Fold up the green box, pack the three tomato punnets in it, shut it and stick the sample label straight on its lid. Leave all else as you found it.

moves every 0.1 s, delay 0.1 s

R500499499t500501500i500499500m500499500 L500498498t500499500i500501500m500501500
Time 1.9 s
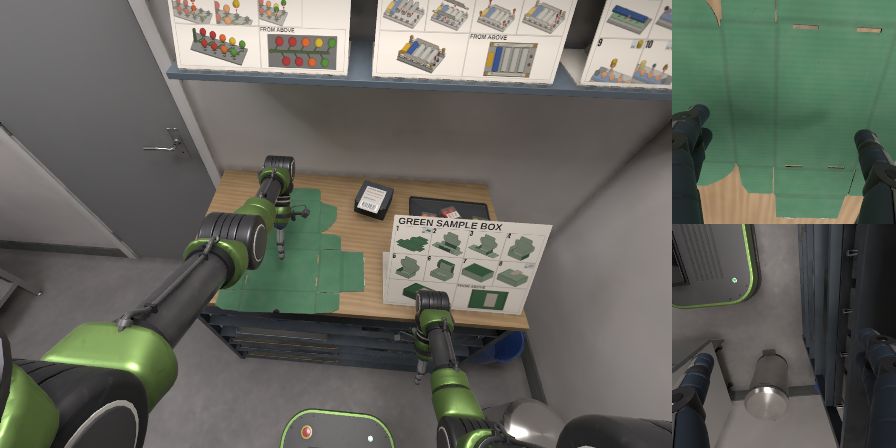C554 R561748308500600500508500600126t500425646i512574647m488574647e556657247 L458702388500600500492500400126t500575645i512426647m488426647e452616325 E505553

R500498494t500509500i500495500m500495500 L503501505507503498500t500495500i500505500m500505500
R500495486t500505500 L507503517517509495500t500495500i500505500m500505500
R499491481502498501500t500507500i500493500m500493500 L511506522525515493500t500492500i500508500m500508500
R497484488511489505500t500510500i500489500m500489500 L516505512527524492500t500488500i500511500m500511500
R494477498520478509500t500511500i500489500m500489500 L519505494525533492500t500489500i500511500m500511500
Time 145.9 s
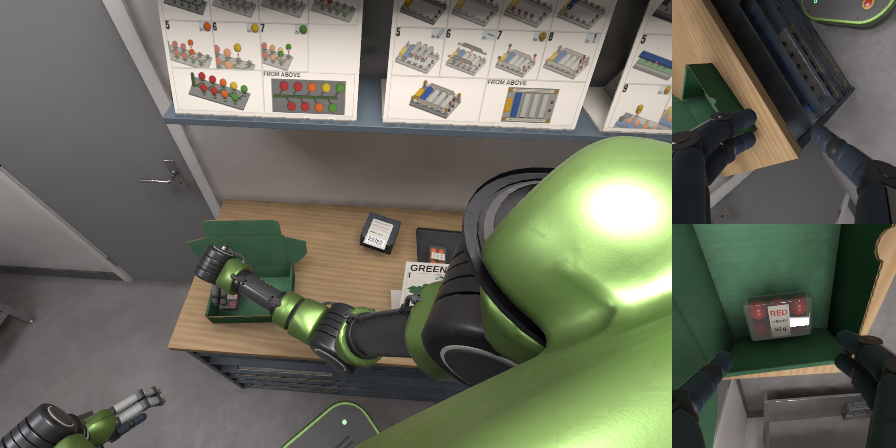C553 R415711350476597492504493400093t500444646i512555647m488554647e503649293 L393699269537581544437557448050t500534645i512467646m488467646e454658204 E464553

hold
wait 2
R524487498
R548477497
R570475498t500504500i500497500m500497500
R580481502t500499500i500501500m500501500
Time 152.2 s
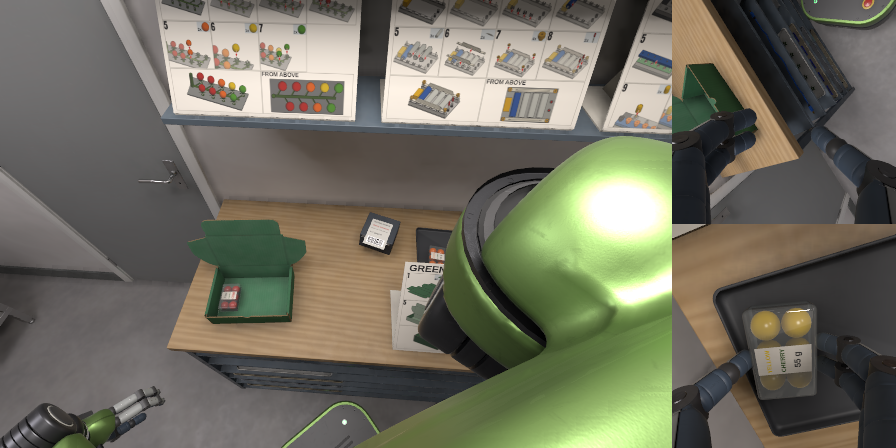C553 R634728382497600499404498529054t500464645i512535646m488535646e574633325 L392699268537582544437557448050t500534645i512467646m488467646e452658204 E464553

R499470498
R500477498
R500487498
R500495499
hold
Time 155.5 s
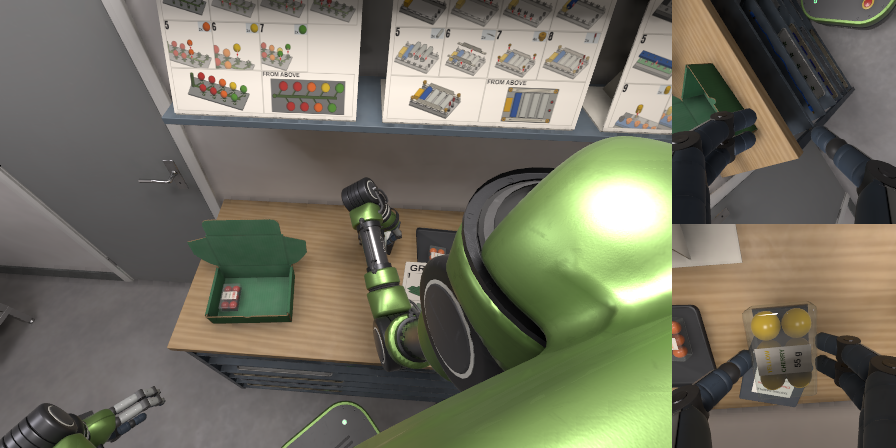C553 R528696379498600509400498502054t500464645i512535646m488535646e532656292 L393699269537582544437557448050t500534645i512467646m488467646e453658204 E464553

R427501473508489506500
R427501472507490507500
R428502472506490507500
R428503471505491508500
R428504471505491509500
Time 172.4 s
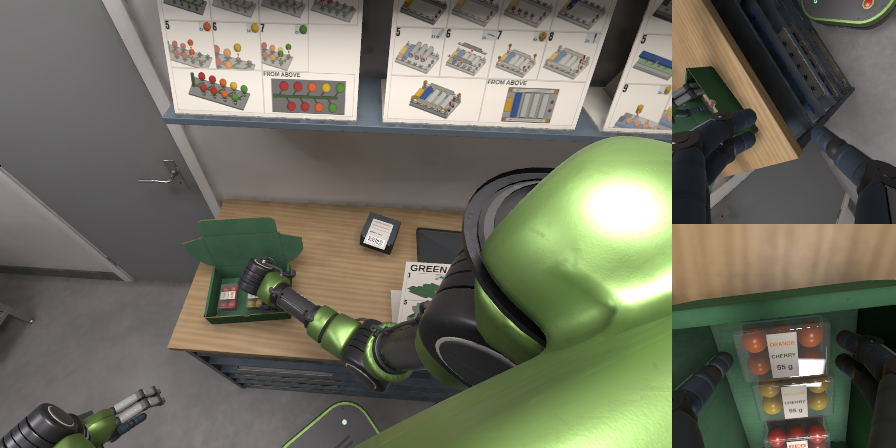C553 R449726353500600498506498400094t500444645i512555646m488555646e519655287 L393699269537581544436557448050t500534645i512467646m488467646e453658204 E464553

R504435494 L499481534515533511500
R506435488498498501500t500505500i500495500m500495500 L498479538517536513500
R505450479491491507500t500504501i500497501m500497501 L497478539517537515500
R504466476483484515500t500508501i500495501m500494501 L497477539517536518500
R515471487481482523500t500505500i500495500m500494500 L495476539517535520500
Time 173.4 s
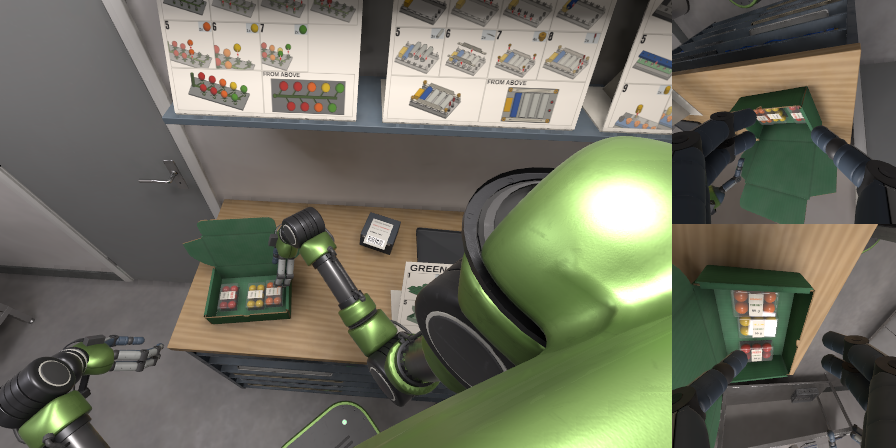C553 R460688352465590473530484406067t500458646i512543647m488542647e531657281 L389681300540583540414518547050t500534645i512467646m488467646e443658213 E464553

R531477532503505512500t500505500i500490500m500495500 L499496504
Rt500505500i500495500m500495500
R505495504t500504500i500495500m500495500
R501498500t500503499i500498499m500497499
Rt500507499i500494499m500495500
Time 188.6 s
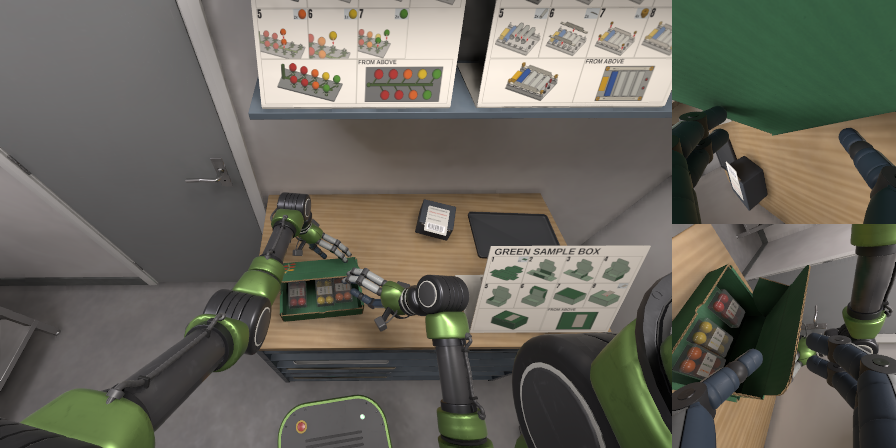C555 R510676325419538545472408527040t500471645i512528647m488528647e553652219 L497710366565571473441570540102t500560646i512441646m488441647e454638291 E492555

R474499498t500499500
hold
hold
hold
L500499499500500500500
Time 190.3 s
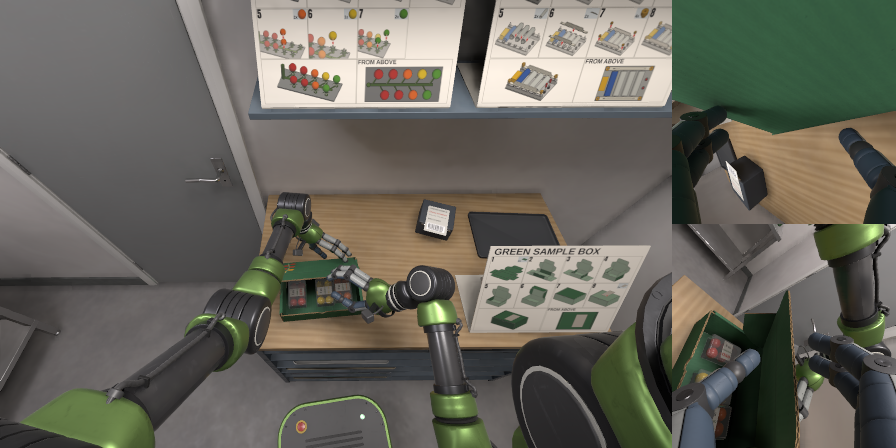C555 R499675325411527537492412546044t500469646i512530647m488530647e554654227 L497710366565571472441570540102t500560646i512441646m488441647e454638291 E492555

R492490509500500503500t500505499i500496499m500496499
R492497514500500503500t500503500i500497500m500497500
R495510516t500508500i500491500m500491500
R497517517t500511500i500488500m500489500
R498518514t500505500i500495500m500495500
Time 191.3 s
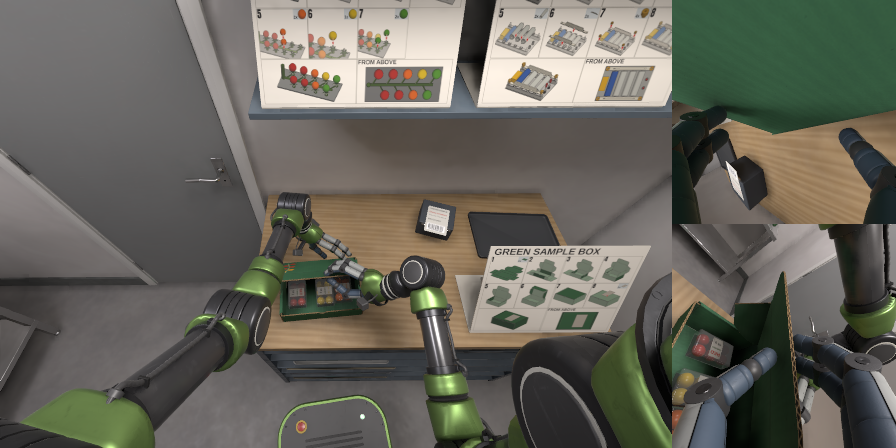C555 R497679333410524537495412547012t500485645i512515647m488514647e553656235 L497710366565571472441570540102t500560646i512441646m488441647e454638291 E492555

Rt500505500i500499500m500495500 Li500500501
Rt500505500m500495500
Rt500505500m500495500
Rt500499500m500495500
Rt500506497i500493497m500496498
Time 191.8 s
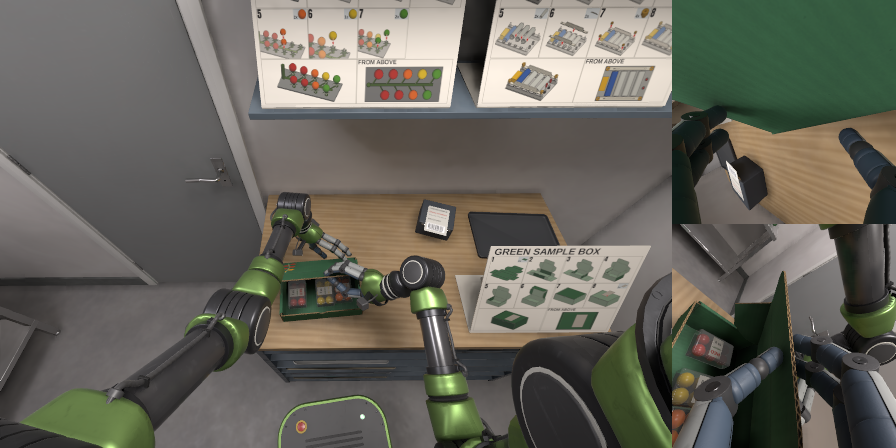C555 R497679333410524537495412547003t500491646i512514647m488508647e554656235 L497710366565571472441570540102t500560646i512441647m488441647e454638291 E492555

Rt500515492i500485494m500490495 Li500501500
Rt500523487i500479491m500484491
Rt500523487i500479491
R500500498502500500500
R500507494512500501500m500485492
R500516489524500503500t500521488 Li500502500
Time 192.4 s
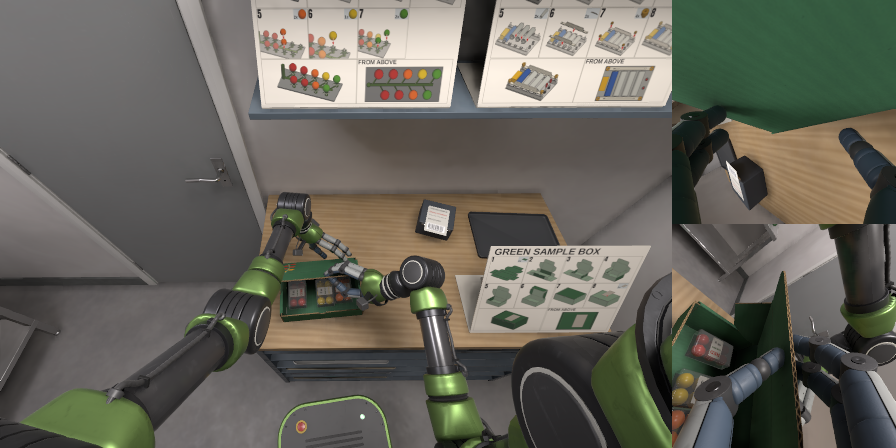C555 R497679333410524537495412547000t500493644i512512646m488505645e554656235 L497710366565571472441570540102t500560646i512440647m488441647e454638291 E492555

R501525487535500504500 L500499498499501498500i500502499
R500529488542500504500 L501498498498501496500i500501500
R500529494546503504500 L501498499498500496500i500499500
R500527500546505504500i500478489 L500499500498499497500
R500527506541509504500 Lt500499500
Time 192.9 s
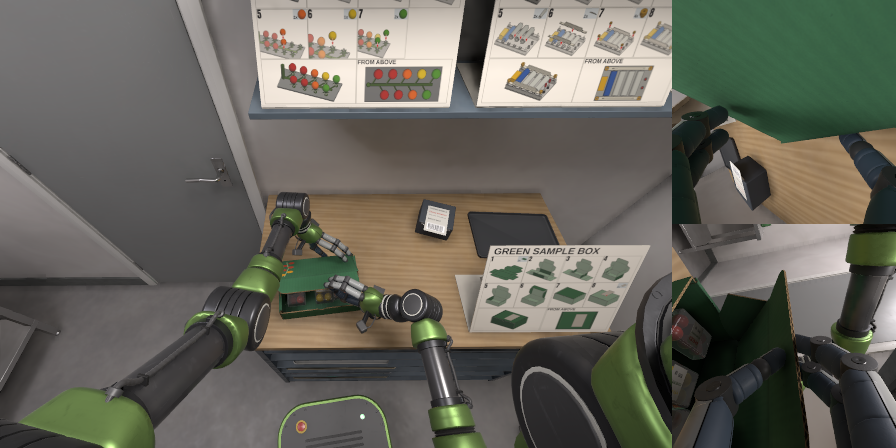C555 R496687330409498542502400500000t500494644i512514647m488505645e554653223 L498710366567568471443572539103t500561645i512442647m488441647e454637293 E492555

R500529510533512504500t500514492i500481492m500488494
R501529509514515503500t500504498i500493498m500495498 Lt500496501
R501528506494515502500t500498500i500502501m500499499
R500521502479512500500t500496501i500505502m500498499 L500501496499500501500t500495501
R499515500472509499500t500495501i500507501m500497498
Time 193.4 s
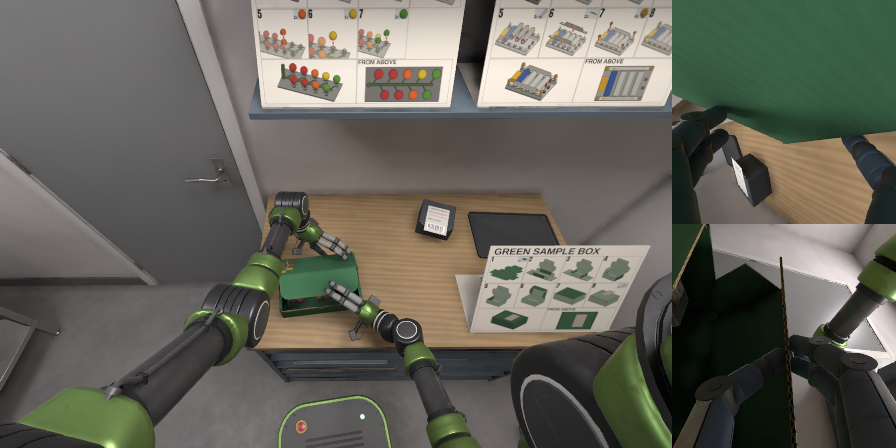C555 R496698332417477551504407464000t500495643i512512646m488512648e557653223 L498709367568567471444573539104t500562645i512441647m488441647e454636294 E492555

R499511499469507498500t500499500i500502500m500491497 L501501495499501501500
R499508500463506497500t500495500i500505500m500496497 L500501495499501501500t500495501
R499507500455506495500t500488500i500506499m500498496 L500501495500502501500
R500506502453506493500t500487500i500503499 L500502495501503502500
R501506503455504493500i500499499m500488495 L501502494502505504500t500493502
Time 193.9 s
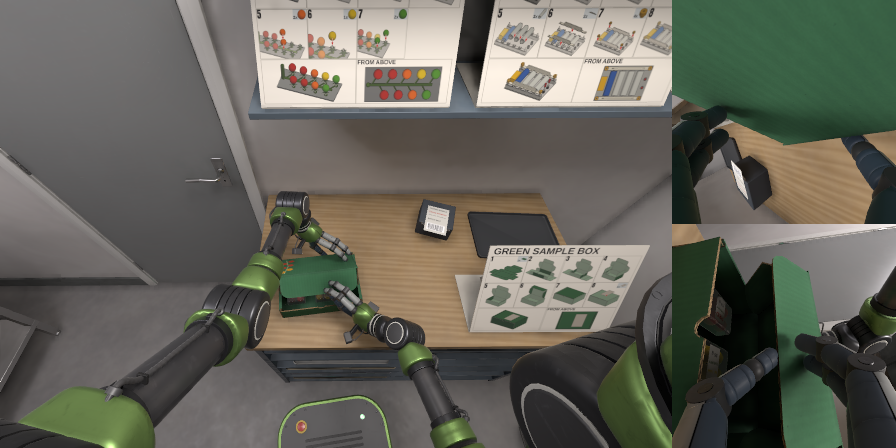C555 R496703332422506563500400509021t500485645i512519647m488527649e560652221 L497709367566569471444572541104t500562645i512441647m488441647e454637294 E492555

R502508498463502494500t500499501m500488497 L501503493503507507500
R502509492472501496500t500499501m500496499 L502504490505510509500t500494501
R502511488480500497500t500503501i500496500m500499502 L503504489508510510500
R501511487487500498500t500505500i500495500 L503505488509510511500
R501510489492500499500m500500502 L502505489510509511500i500503501
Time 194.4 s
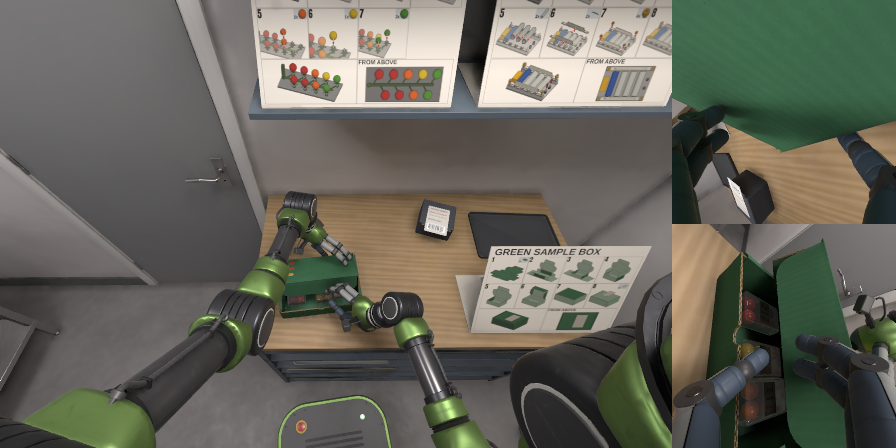C555 R497708329426541554494417556022t500478646i512518646m488515644e558654227 L498711364556576469443564552102t500559646i512439646m488441647e456638290 E492555

R500508491t500505500i500495500m500499502 L502506490510508510500i500504501
R500508493t500505500i500495500m500499502 L501506492511507510500t500499500i500505501
R500507495t500505500 L501507492511506510500i500506501
R500505496t500502500i500499500m500504502 L500506493508505508500t500501500
Rt500506498i500495499m500501501 L500505494505503505500i500507501
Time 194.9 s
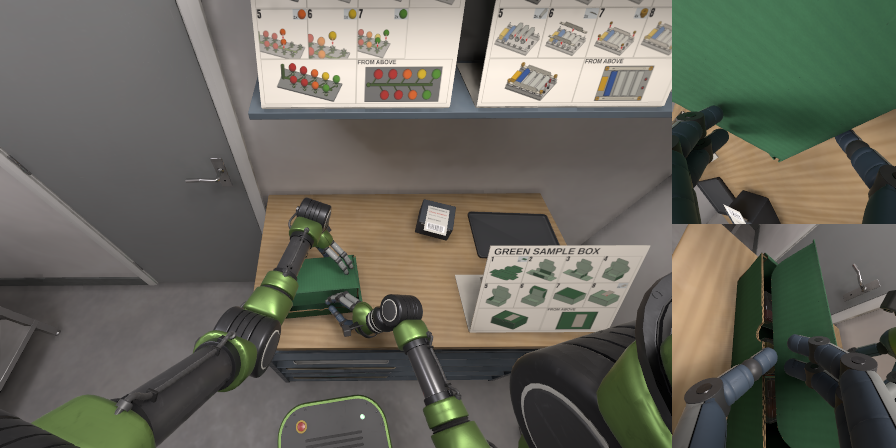C555 R497712326426545551494421561006t500486645i512511647m488506644e558654227 L499713362542588475441547566100t500557646i512438646m488441647e459643283 E492555

Rt500509496i500492497m500498500 Lt500502500i500507501
Rt500501500i500501500m500505502 Li500507501
Ri500503501m500509504 Lt500502499i500507501
Rm500511504
Rm500512505
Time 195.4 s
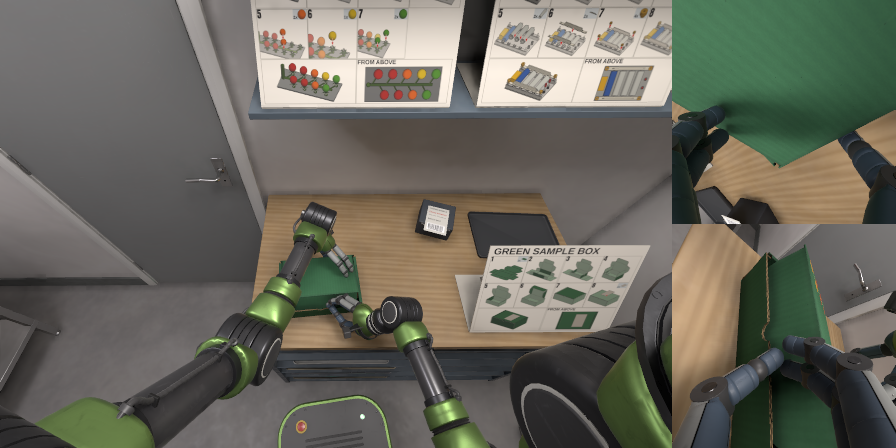C555 R497713325426545551494421561000t500490644i512509646m488504644e558654227 L499713362537590478441542569102t500559646i512440646m488441647e459644281 E492555

Rm500512504 Li500506501
Rm500512504
R500498499m500512504 L499503497502501501500
R504494490 L498505495506502505500t500499501i500504502
R511487481m500511503 L497508493511504509500
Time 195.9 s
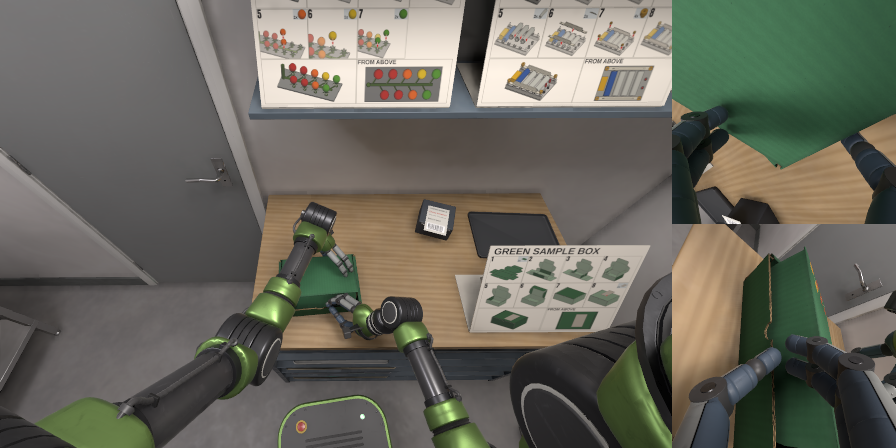C555 R497713325426545551494421561004t500489645i512510646m488509646e558654227 L499713362537590478441541569102t500561645i512442646m488441647e459644281 E492555

R522478478m500506502 L498509492514504512500
R532473485500502499500t500498500i500502500m500498499 L499509492515504512500
R539482511502510496500m500495498 L500508493514503511500
R543495537505518493500t500497500i500504500m500497498 L500508494512502509500t500499500i500503500
R546502555507524490500i500503500 L500506497508501506500i500500499
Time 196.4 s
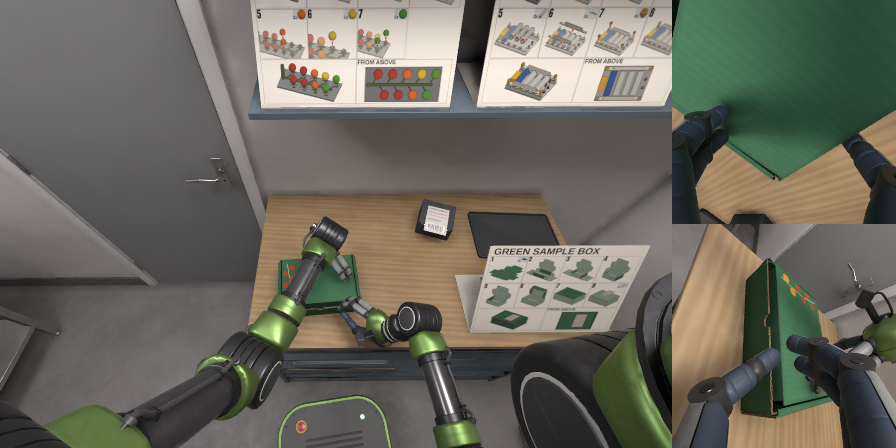C555 R507705321429546553495421561009t500487645i512511646m488515648e556651217 L498717360523597492440521578102t500561646i512443648m488441647e460648273 E492555

R550503562508527489500t500496500i500504500m500502499 L499503499502501501500t500495500i500502500m500503500
R554503562508528489500m500502500 L498499505492499494500t500495501m500504501
R557503560508528490500t500496500i500504500m500503500 L497491509485497488500m500504500
R560503556509528490500 L497474509487497489500t500497500
R561504553509528490500t500497500i500503500m500504500 L497463505497500494500t500497499i500504499m500503499
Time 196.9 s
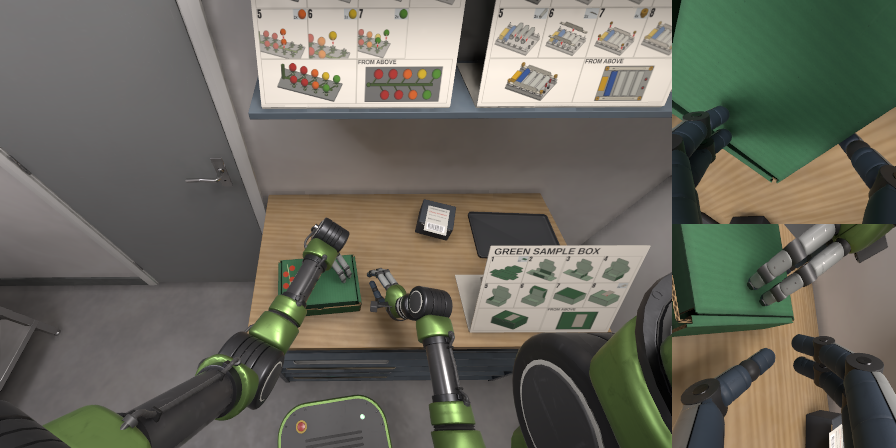C555 R529707346460547579504415552016t500483645i512516646m488516646e552654226 L498717361525596489440524577096t500557646i512444647m488444647e460647275 E492555

R563506549509528490500 L496466499520506498500i500503499m500503499
R565508546509528490500t500497500i500503500m500504500 L494476494541512500500t500493500i500508500m500507500
R567511543509527490500 L491483490553519503500t500495500i500505500
R567513542509526490500t500496500i500504500m500503500 L488484490557525505500t500491500i500510500m500510500
R566514542509525491500 L486486492555530508500t500488500i500512500m500512500
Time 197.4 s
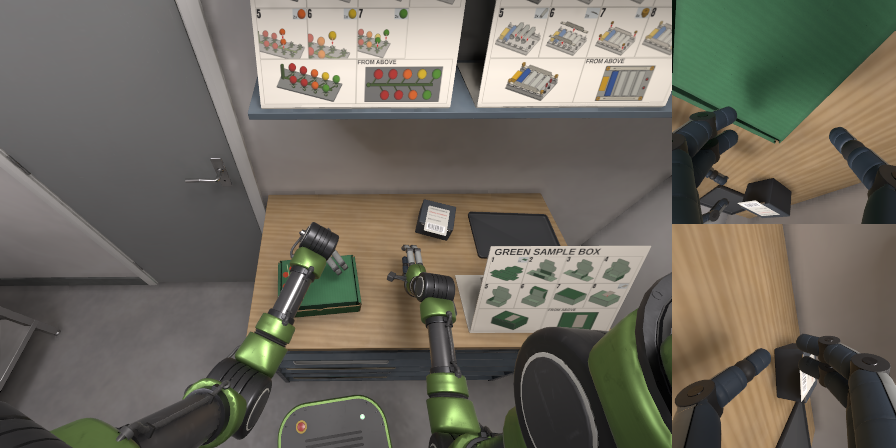C555 R558710368501538592509408538025t500479645i512520647m488521647e551656238 L496705362529594516450501587082t500550646i512451647m488451647e453654259 E492555

R561513541509523491500 L484489493550533510500t500495500i500504500m500503500
R543508529507517494500 L487494492538529509500t500498500i500502500m500502500
R522504515 L491497492525523507500t500493500i500508500m500508500
L493498494517516505500t500495500i500504500m500504500
R501499500 L492497496514513505500t500485498i500512499m500511499
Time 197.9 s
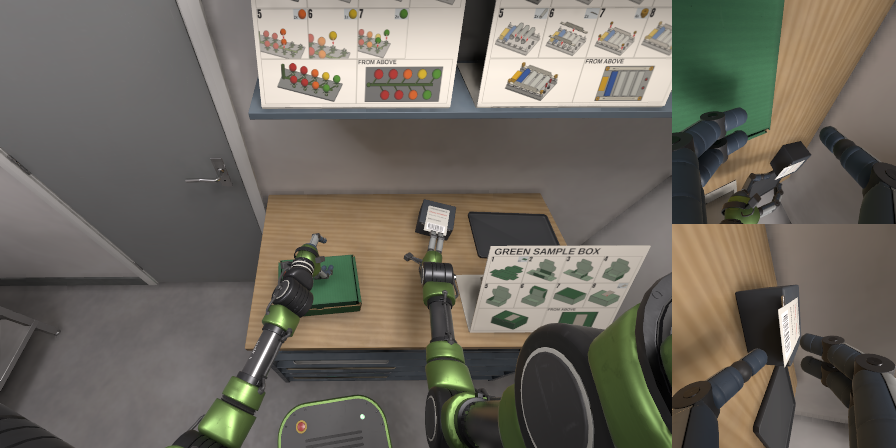C555 R581715382530526592509404525030t500476645i512523647m488523647e553657253 L490701361535573558490441580063t500541646i512460647m488460647e442657234 E492555

L491498495512513505500t500495500i500505500m500505500
L491499496510514505500t500496500i500505500m500505500
L491500497510514505500t500494499i500505499m500505499
L487500498511520508500t500487497i500510498m500510498
L481500497514530512500t500496500i500504500m500504500
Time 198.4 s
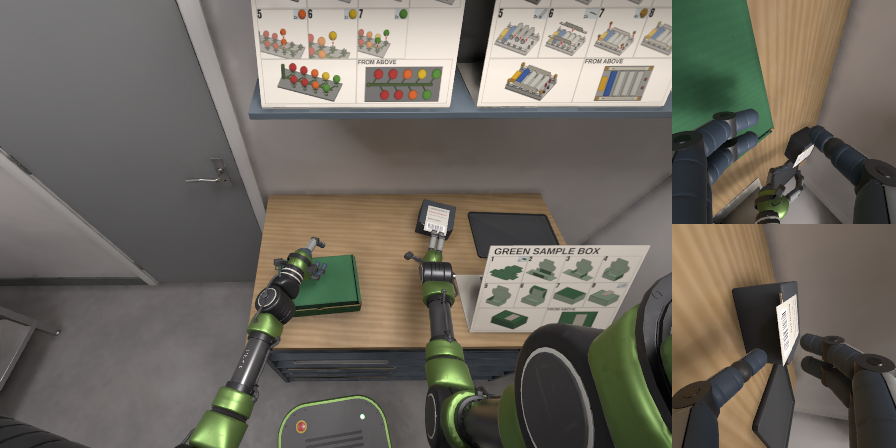C555 R581715383531526591509403524030t500476645i512523647m488523647e553657255 L487700360542566563510428569043t500530645i512470646m488470646e442657231 E492555

L474502495515541516500t500494501i500507501m500508501
L470506493510549519500t500494502i500509501m500509501
L467509492503554521500t500497501i500504501m500504501
L466511494493557522500t500496500i500504500m500505500
L467510495487554521500t500495500i500505500m500505500
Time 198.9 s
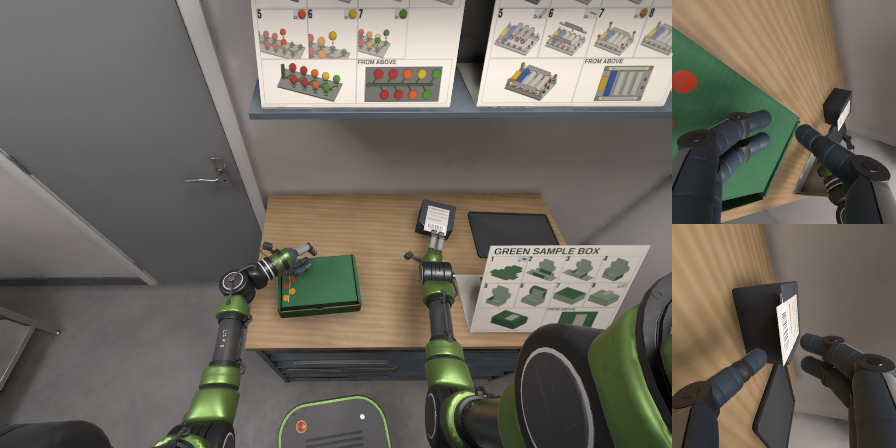C555 R581715383531526591509403525030t500476645i512523647m488523647e553657255 L478702359559567545558426535021t500519645i512481646m488481647e442657244 E492555

L476505497488537515500
L487500498492520508500t500495500i500505500m500505500
Lt500495500i500505500m500505500
Lt500495500i500505500m500505500
Lt500495500i500505500m500505500
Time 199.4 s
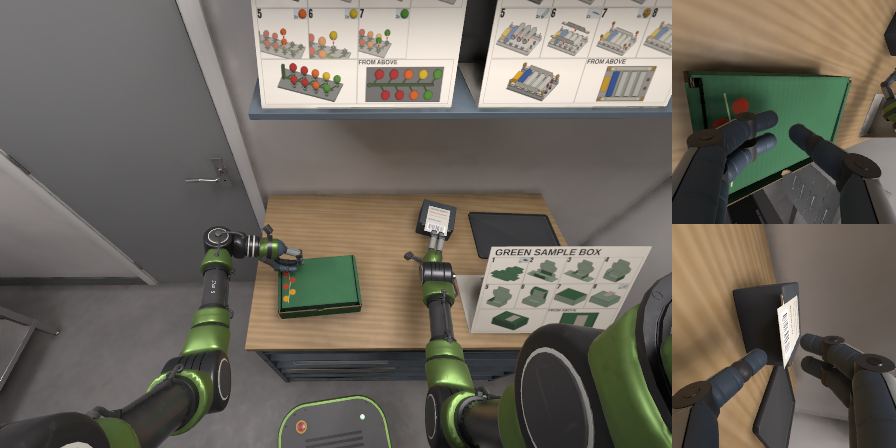C555 R581715382531526591509403525030t500476645i512523647m488523647e553657253 L469705356557582505581442508008t500512645i512487647m488487647e437651267 E492555

Lt500495500i500505500m500505500
L500500500t500496500i500505500m500505500
Lt500499500i500503500m500503500
R500499501 L500500500t500493497i500506498m500506498
L500499500t500484492i500512494m500512494
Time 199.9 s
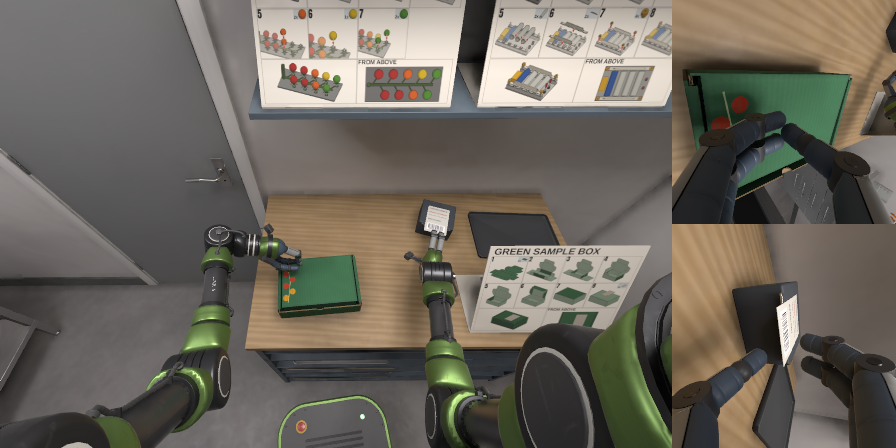C555 R581715382531526591509403525030t500476645i512523647m488523647e553657254 L469705356557582505582443508000t500506645i512494647m488494647e437651268 E492555

Lt500477486i500517490m500518490
Lt500479487i500517491m500517491
hold
hold
R504505510t500503500i500497500m500497500 Li500515492
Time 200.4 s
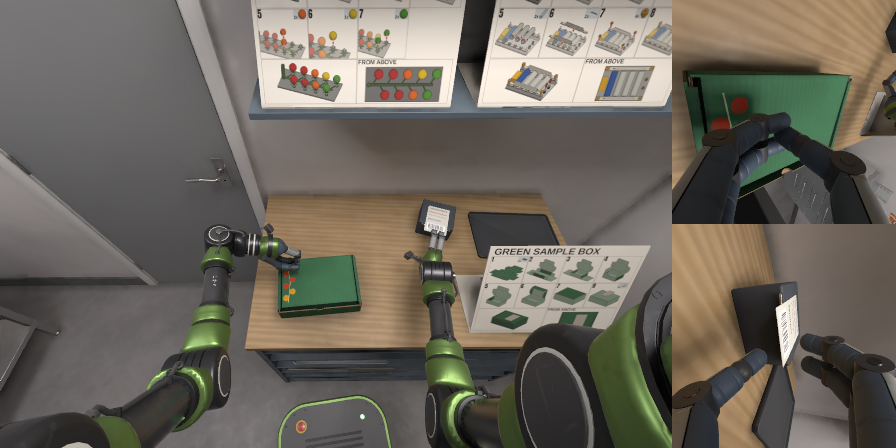C555 R581715383531526591509403525030t500476645i512523647m488523647e553657254 L469705356557582505582443508000t500500642i512497645m488497645e437651269 E492555

R507510520500499500500t500504499i500497499m500496499
R510510527t500502500i500497500m500497500
R509507526t500504500i500496500m500495500
R507503517t500503501
R503500508t500504500i500496500m500496500
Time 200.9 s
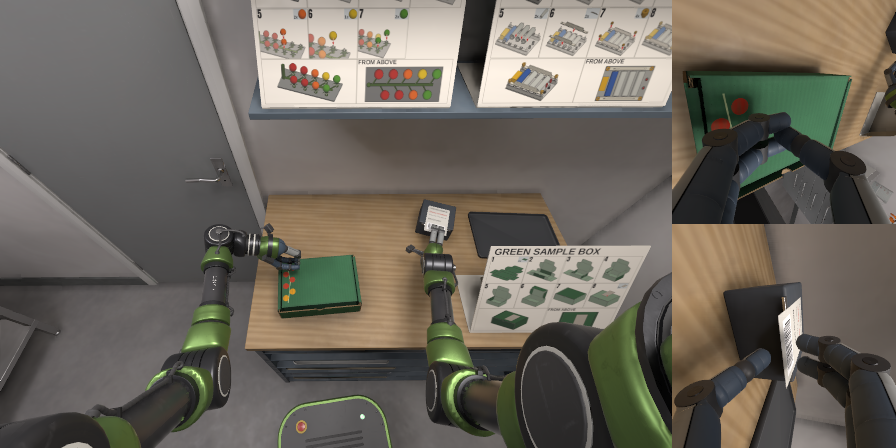C555 R584718391530526592508403525021t500480645i512519646m488518646e554656263 L469705356557582505582443508000t500500642i512497645m488497645e437651269 E492555

Rt500504499i500497499m500497499
Rt500511496i500491497m500491497
Rt500504500i500496500m500496500
Ri500498501
Rt500500502i500499502m500499502
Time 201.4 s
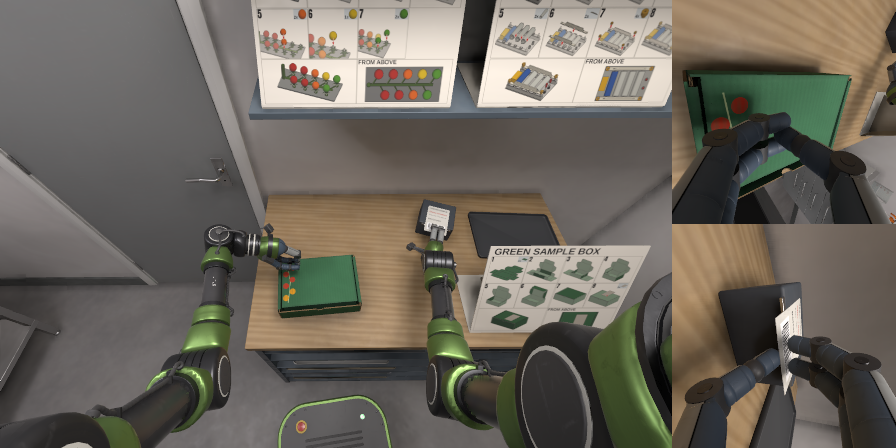C555 R584718393530526592508403525006t500488644i512512645m488511645e555656266 L469705356557582505582443508000t500500642i512497645m488497645e437651269 E492555

Rt500502501i500497501m500497501
Rt500504500i500496500m500496500
Rt500504500i500495500m500495500
Rt500504500i500495500m500495500
Rt500504500i500495500m500499500
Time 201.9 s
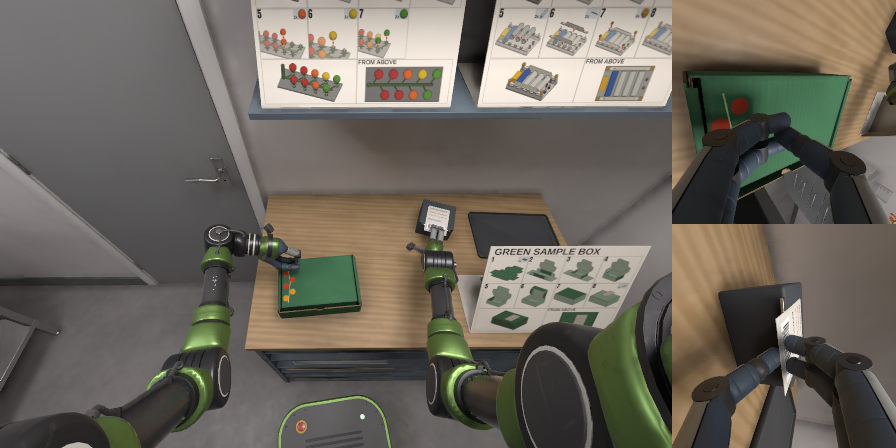C555 R584718393530526592508403525000t500491645i512508647m488508647e555656266 L469705356557582505582443508000t500500642i512497645m488497645e437651269 E492555

R500494498t500506497i500495497m500495497
R499487496t500515492i500489494m500487494
R498475492t500522486i500482490m500481490
R496465487m500481490
R495451484t500521488i500482491m500481490
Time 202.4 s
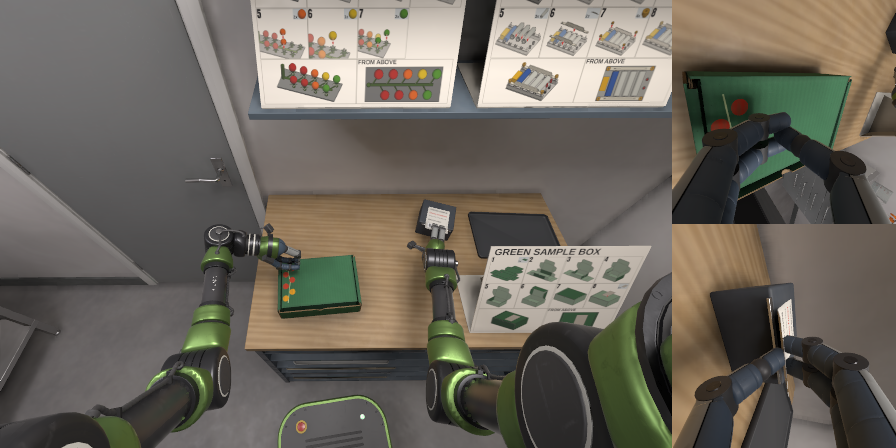C555 R584713391530526592509404525000t500494644i512506646m488506646e554656263 L469705356557582505582443508000t500500642i512497645m488497645e437651268 E492555

R494446483t500520488
R495459487
R498478493
hold
hold
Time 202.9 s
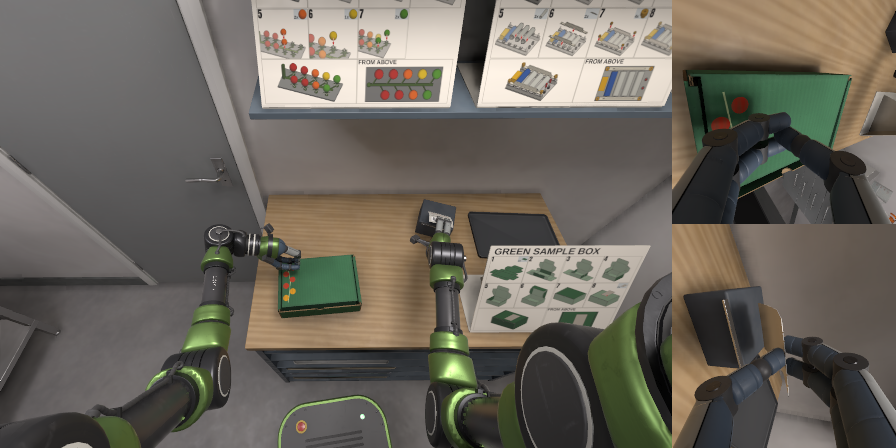C555 R582697387530526592509404525000t500494644i512506646m488506646e553657255 L469705357557582505582443508000t500500642i512497645m488497645e437651269 E492555

hold
hold
hold
hold
R499498497
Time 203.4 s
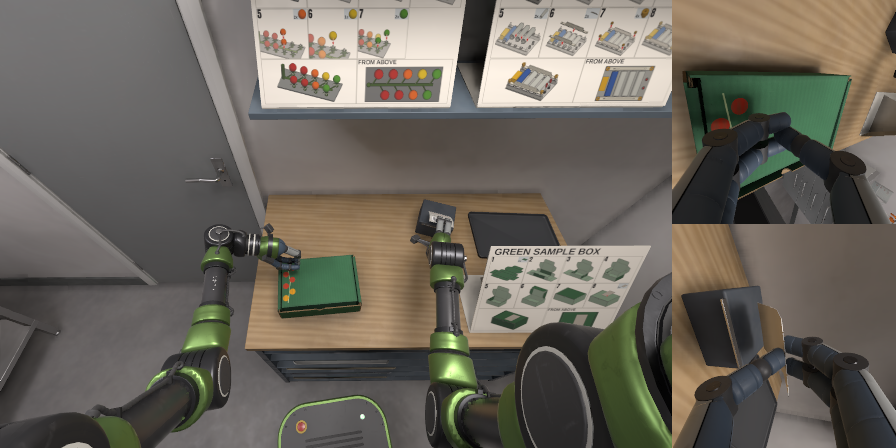C555 R582697387530526592508403525000t500494644i512506646m488506646e553657255 L469705356557582505582443508000t500500642i512497645m488497645e437651269 E492555

hold
hold
hold
R476492496501497500500
R452484493502495500500
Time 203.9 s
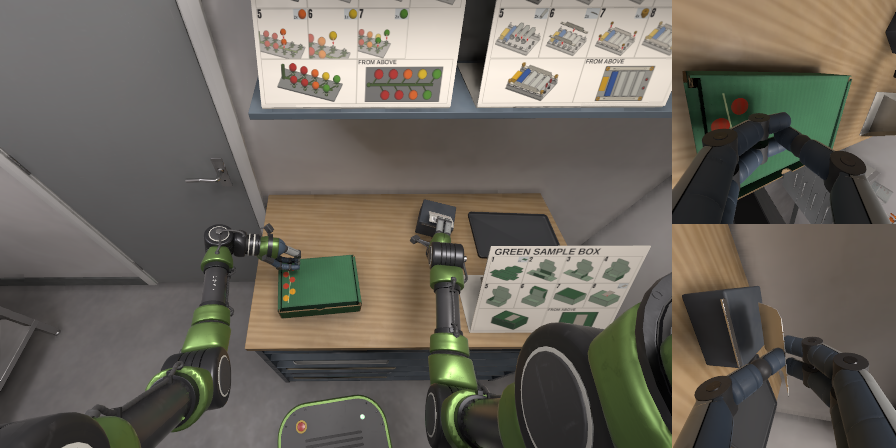C555 R582697386530526592508403525000t500494644i512506646m488506646e553657254 L469705356557582505582443508000t500500642i512497645m488497645e437651269 E492555

R433480490503493501500
R427480487503492501500
R426483484503491501500
R426486481502491501500
R427489477502491502500t500519489i500481490
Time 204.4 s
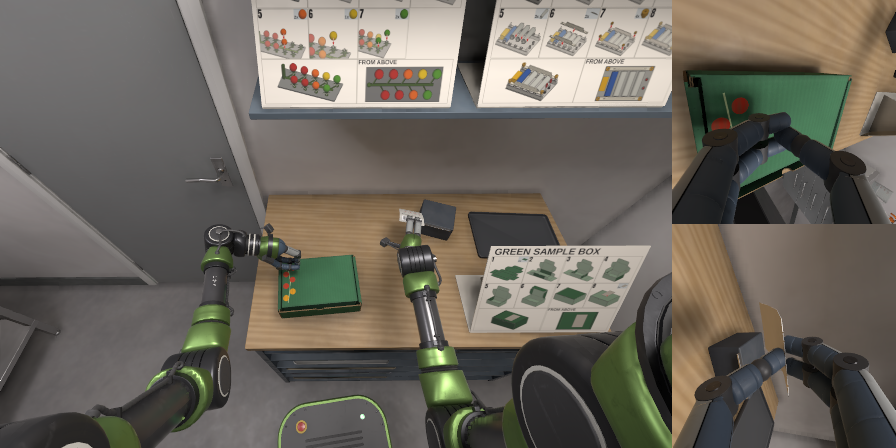C555 R554689382520523595507403522000t500494644i512506646m488506646e553657247 L469705356557582505582443508000t500500642i512497645m488497645e437651269 E492555

R428493474501491502500
R429496469501491502500
R430500466500490501500
R433505461499490500500
R436508458499490500500
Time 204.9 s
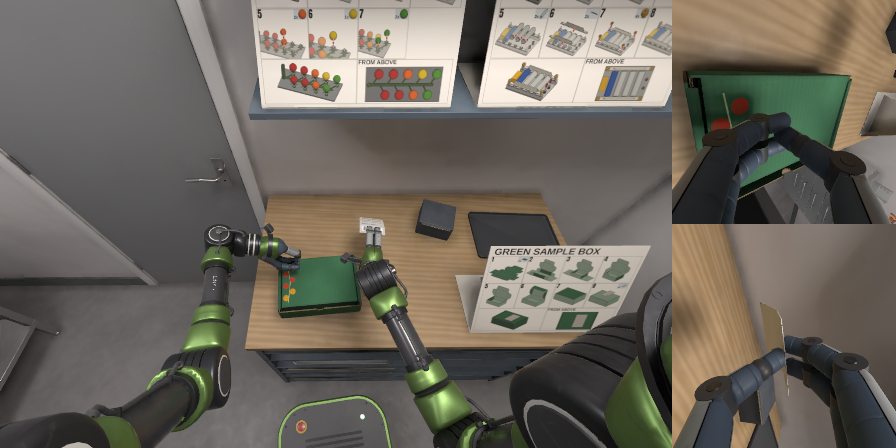C555 R523687370508523597506403522000t500494644i512506646m488505646e556657242 L469705356557582505582443508000t500500642i512497645m488497645e437651269 E492555

R440512453498490499500
R443516450498490498500
R447520447498490497500
R453522447498491497500
R469517461499493498500
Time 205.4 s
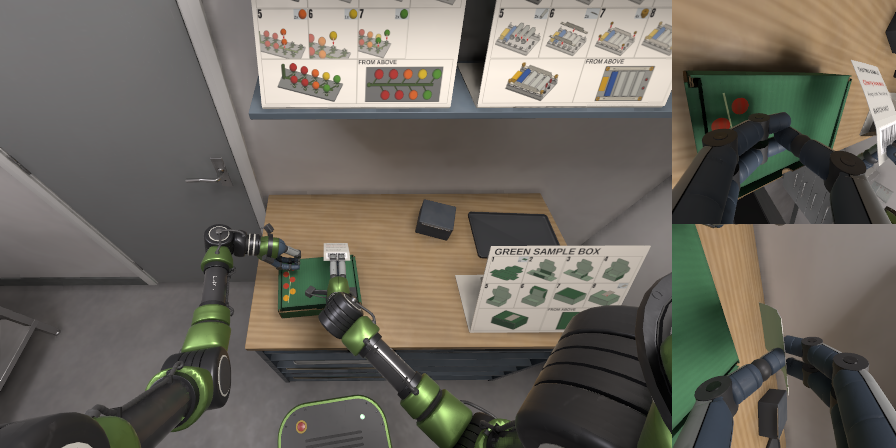C555 R500692352496525597501403525000t500494644i512506646m488505646e562656241 L469705357557582505582443508000t500500642i512497645m488497645e437651269 E492555

R484509479
hold
hold
hold
hold
